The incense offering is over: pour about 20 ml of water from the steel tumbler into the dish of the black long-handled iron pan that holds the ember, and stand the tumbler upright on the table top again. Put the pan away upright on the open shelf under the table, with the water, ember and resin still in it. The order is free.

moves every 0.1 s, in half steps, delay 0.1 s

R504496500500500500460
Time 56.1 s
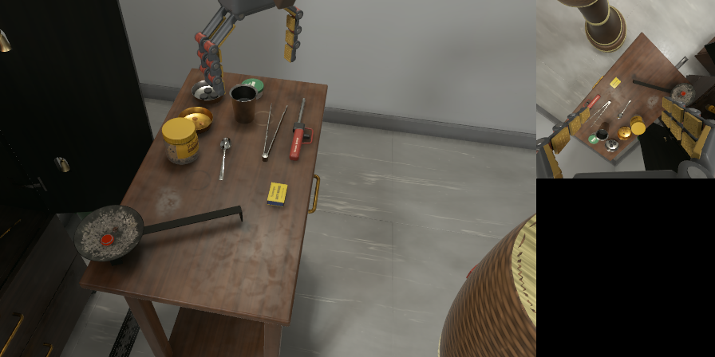C548 R497604401500600500417500444132e577489349

R506502506496506500460
R507510518492518499460
R512522535486532495500
R513530549480544493461
R516538557476552494500
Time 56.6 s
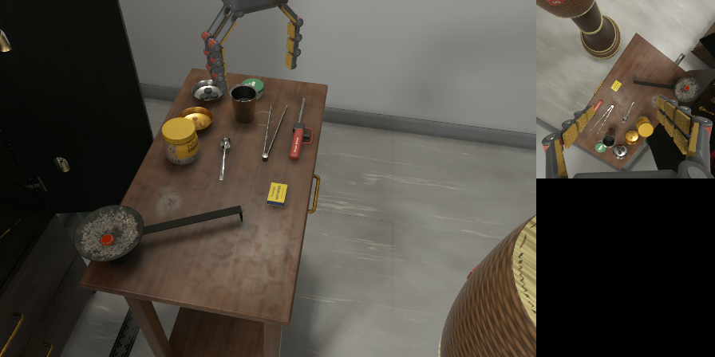C548 R499609408502600490407498463110e573494357

R516540561474556496500
R518540561474558496500
R520540561474558498500
R518542559474558502500
R516544561474560504500
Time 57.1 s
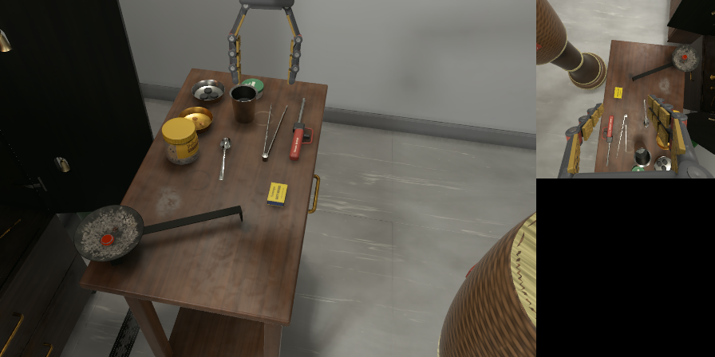C548 R502620424493594467401498515088e571508377

R514546563474560508500
R514548565477560512500
R514550565477560514500
R514550563479560515500
R514552563481558519500
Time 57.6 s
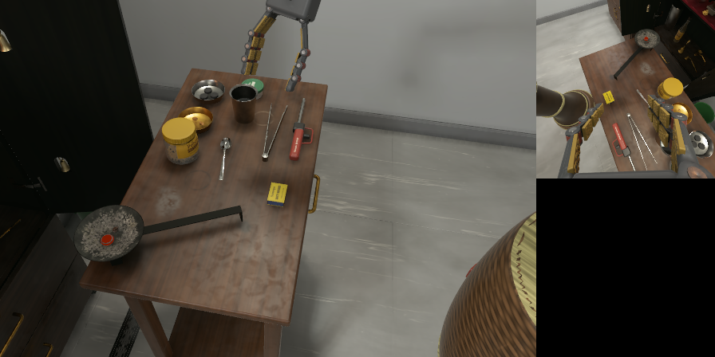C548 R505634441464583458424499564088e578520394

R514552563484560523500
R514554565486560525500
R512556565490560525500
R512556565492560525500
R513556567494562526500
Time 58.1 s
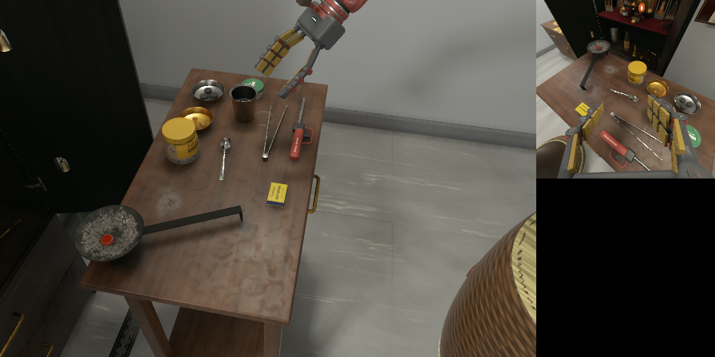C548 R508648459430567477467498594088e588531404

R512556563496560526500
R512554557498554524500
R511544547499546520500
R510532535499536514500
R505516520501522508500
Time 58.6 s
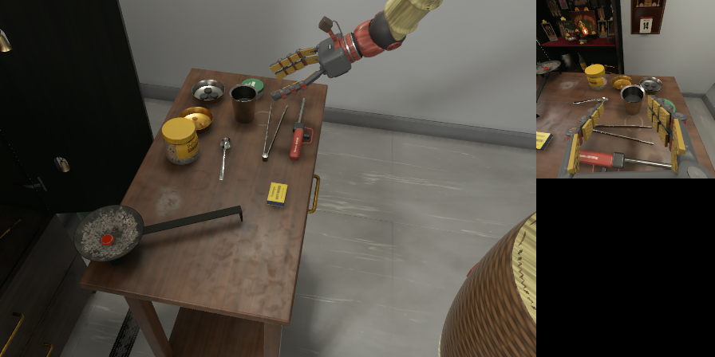C548 R512661474415551509511501599088e593542407

R502506506
R500498498
hold
hold
hold
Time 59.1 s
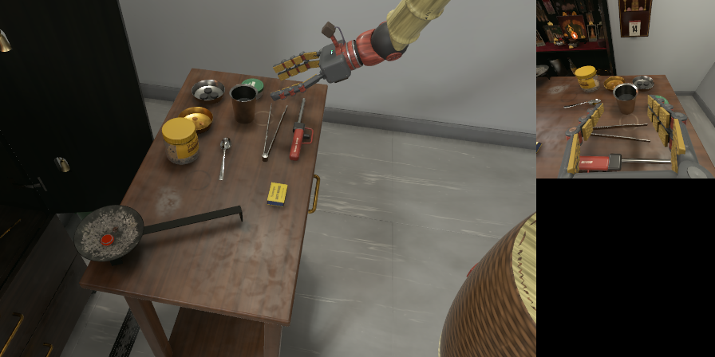C548 R512662475414550512515500599088e593543407

hold
R500492494
hold
hold
hold
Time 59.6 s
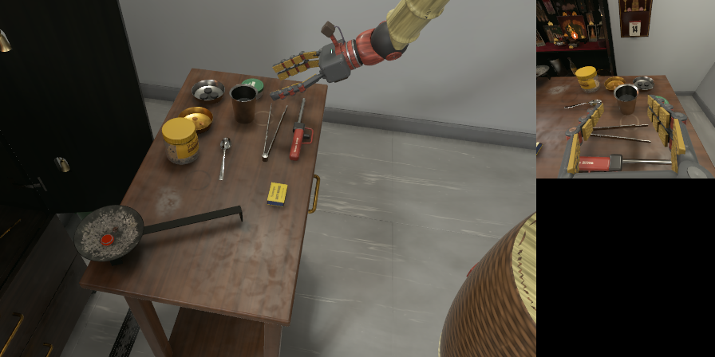C548 R512662475414550513515500599088e592543407

hold
R488510499
R474524502
R460540503
R452546505
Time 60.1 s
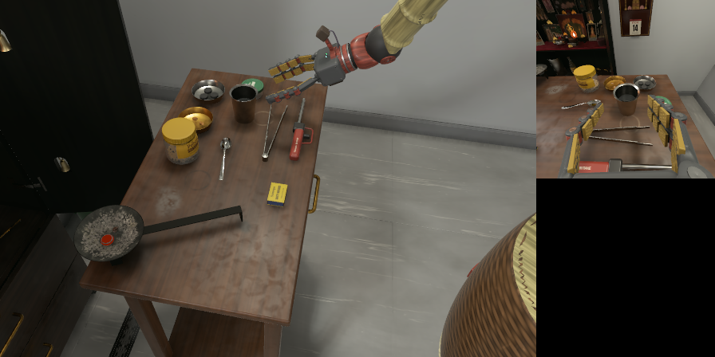C548 R507667475414550512514500599088e589548408

R444550504
R440548506
R442542504
R450534505502502502500
R460524503
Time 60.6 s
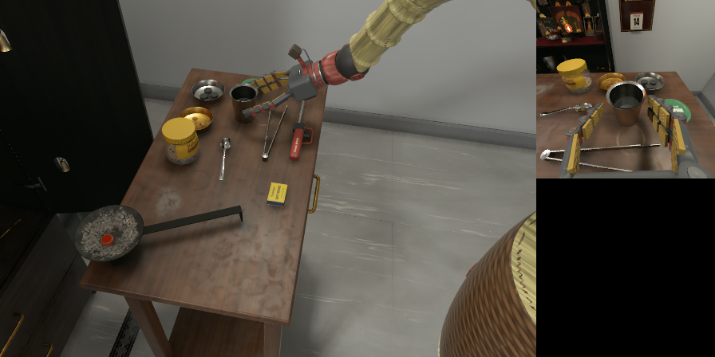C548 R492679478414550512514500599088e580563410

R474516502
R486504501
hold
hold
hold
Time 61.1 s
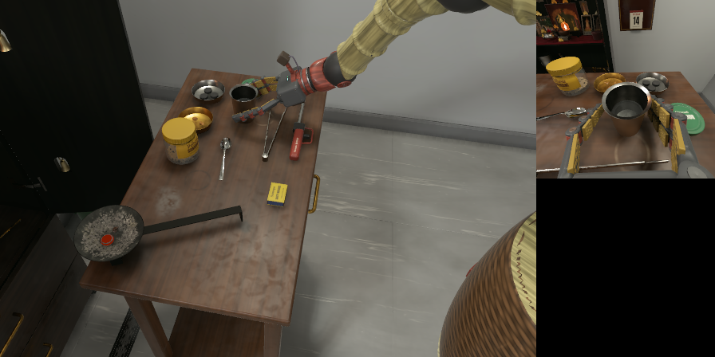C548 R488682478414550513515500599088e578567409

hold
hold
R504496502
hold
hold
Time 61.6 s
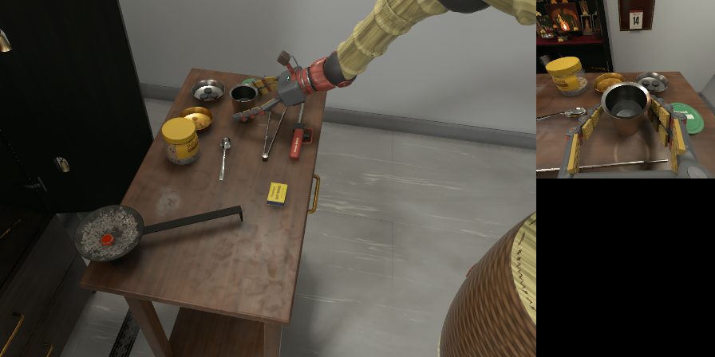C548 R488682479414550513515500599088e578567409

hold
R504496498500500500460
R502496498500500500460
R502496498500500500460
hold
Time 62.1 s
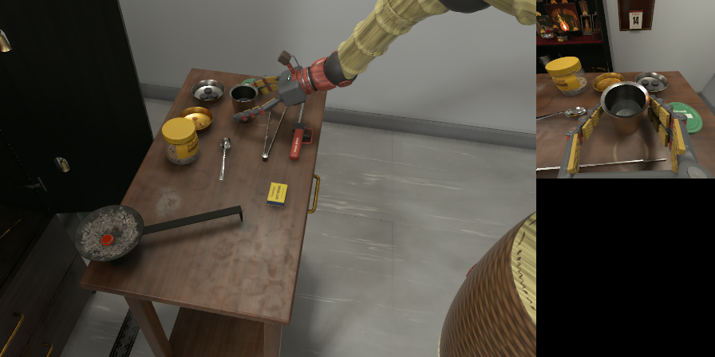C548 R488682479414550513515500599084e578567409

R502496498500500500460
R502496498500500500465
hold
hold
hold
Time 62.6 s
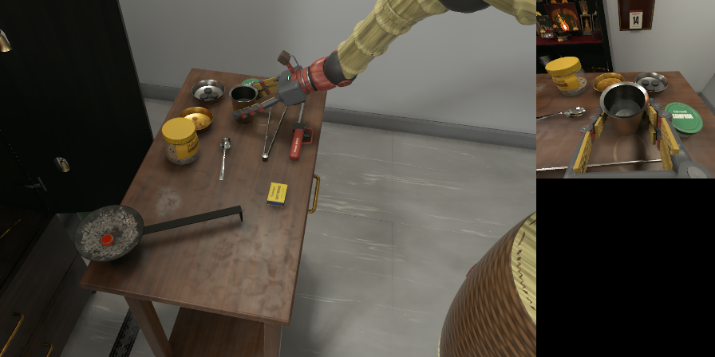C548 R488682478414550513515500599061e578567409

hold
R502494498
R502482498
R502464498
R502442500
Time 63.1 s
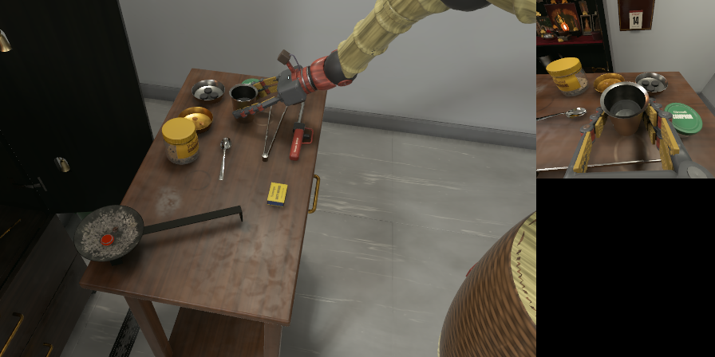C548 R488679479414550513515500599060e578564409

R504434498
R502436498
R502448498
R502470500
hold
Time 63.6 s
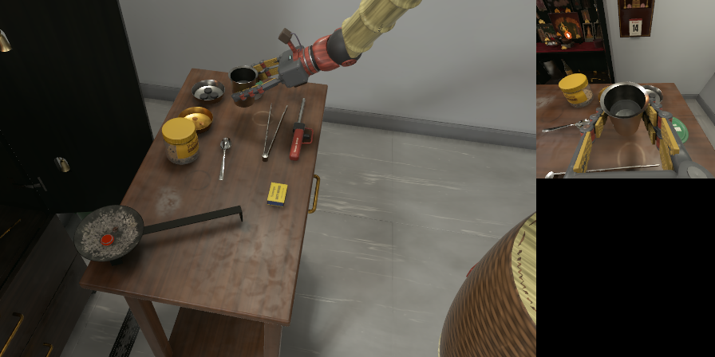C548 R488667478414550513515500599060e579553407

R502496500
hold
hold
hold
R502494496
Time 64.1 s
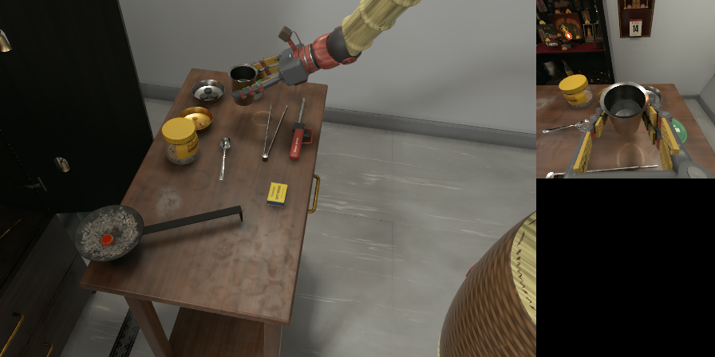C548 R488667478414550513515500599060e579553407

R502494496
hold
hold
hold
R501494484500498500500
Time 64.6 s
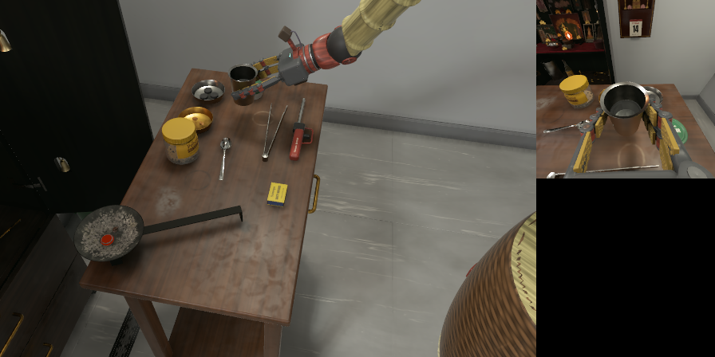C548 R488667478414550513515500599060e579553407

R500492468500494500500
R496490448500492500500
R495490432500490500500
R492488416500486502500
R490486404500484502500
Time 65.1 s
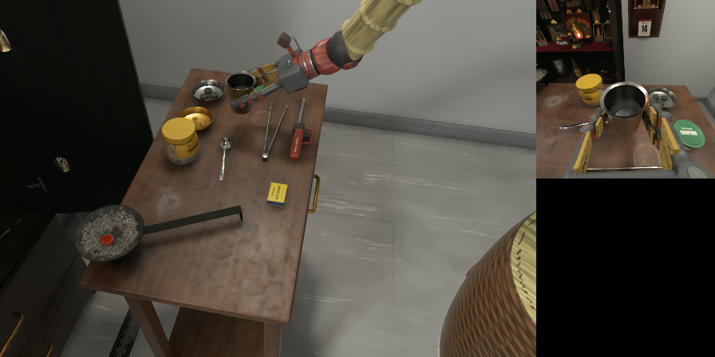C548 R486665464414550507507499600060e578548403

R487488397498482500500
R487486393498482500500
R487486391498482500500
R485488391498482500500
R477488393496480500500
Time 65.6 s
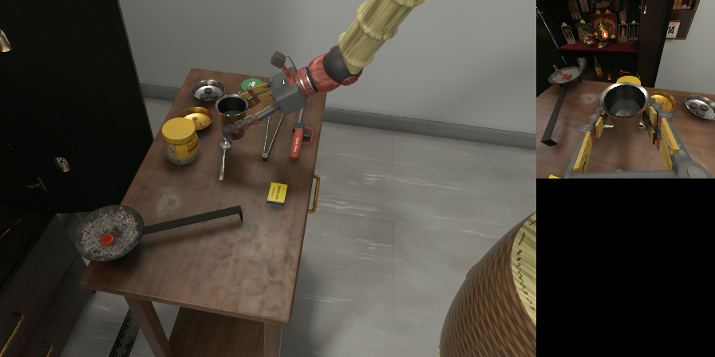C548 R482663437414550494493500600060e573540394

R471488396494480498500
R463490400492482499500
R457490401492482499500
R451492403490482497500
R448490407488482497500
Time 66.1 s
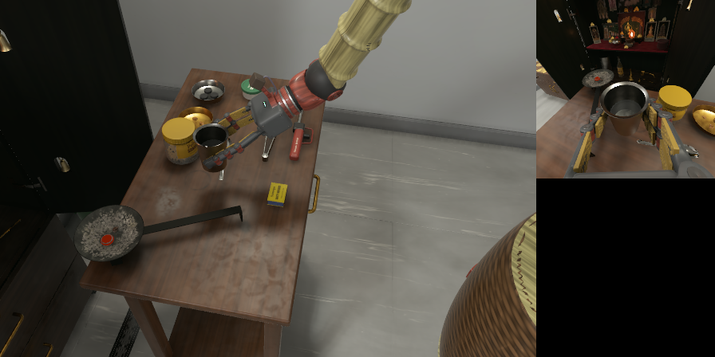C548 R471661411417551477477507597060e565537386

R444492410486484497500
R442494412486484497500
R440492412486484497500
R440492412486486495500
R440492414484486495500
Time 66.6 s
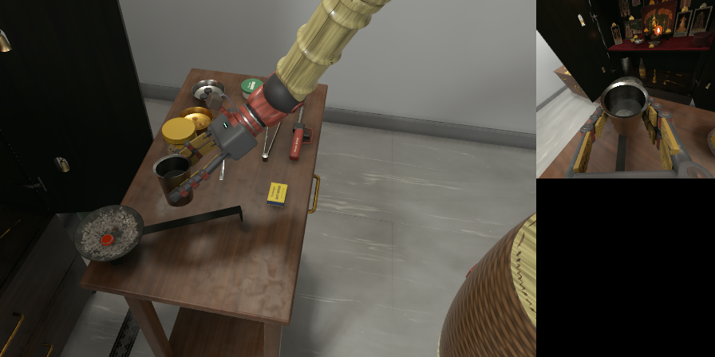C548 R454661388424550459464520591060e553539378

R440492414481486493500
R440494418475490492500
R443492424471492488500
R452494439469494486500
R463494454469498486500
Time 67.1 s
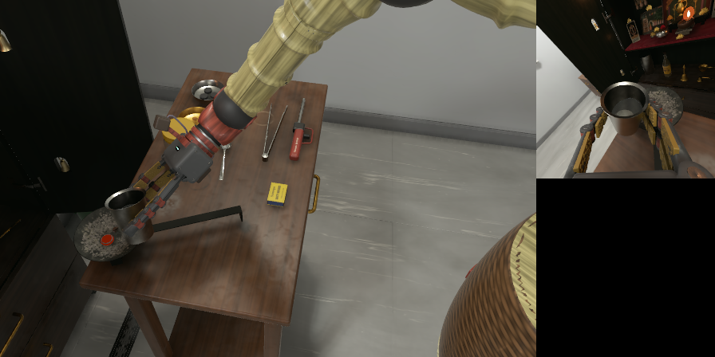C548 R438660367433545441459544580060e541547371

R476498468469500486500
R482498475471500486500
R489500483475500488500
R493500488479500489500
R499500492485502493500
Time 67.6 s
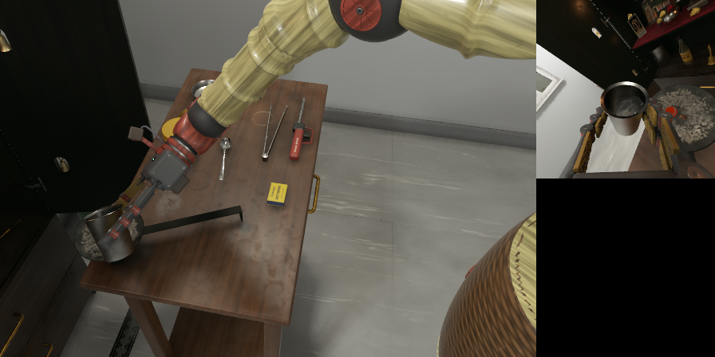C548 R432661361439538431465566566060e536557372

R502498496490502495500
R504496498
R504494500498500500500
hold
R502496500
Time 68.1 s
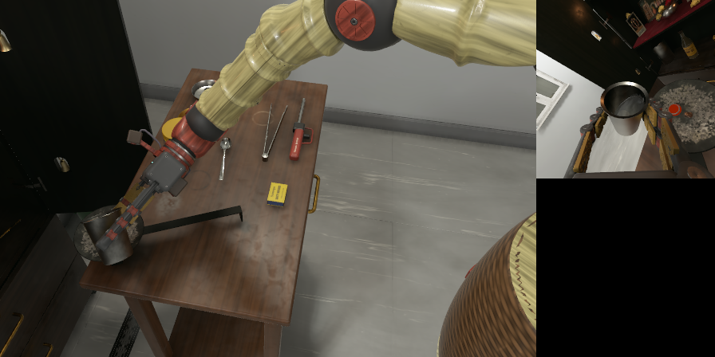C548 R432662361439536429467570563060e535559372

hold
hold
hold
hold
hold
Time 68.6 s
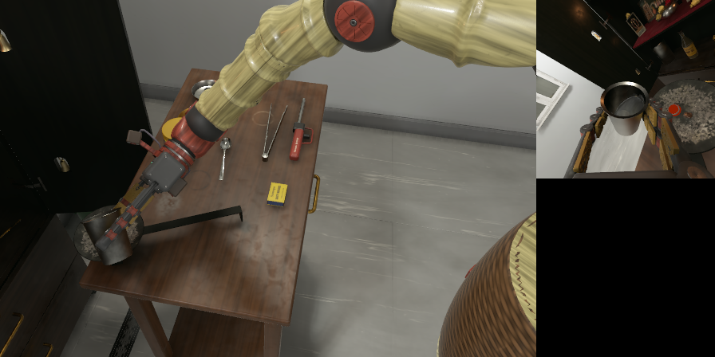C548 R432662361439536429467570563060e535559372

hold
hold
R504496496496498498500
R504496494492498497500
R502498494490498495500
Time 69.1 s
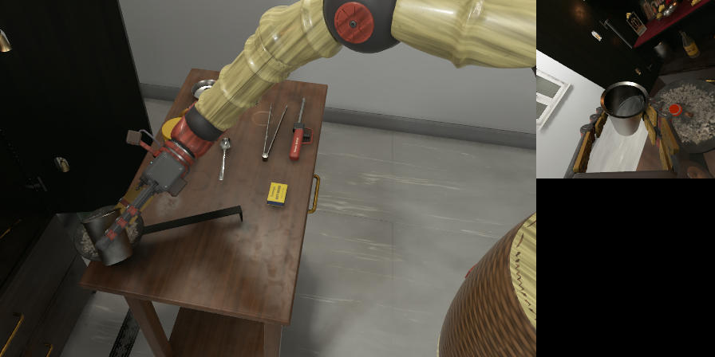C548 R432662360440534428468572561060e535561372

R502498498490500495500
R504498498490500495500
R506496500490500495500
R504492500490500497500
R504492500490500497500
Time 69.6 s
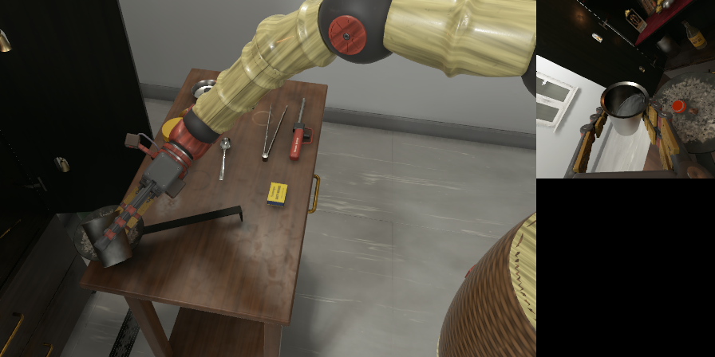C548 R432662360442530424471579554060e534565373

R504492500490500495500
R502490500490500495500
R502488500492500495500
R504490500492500495500
R504490500494502496500
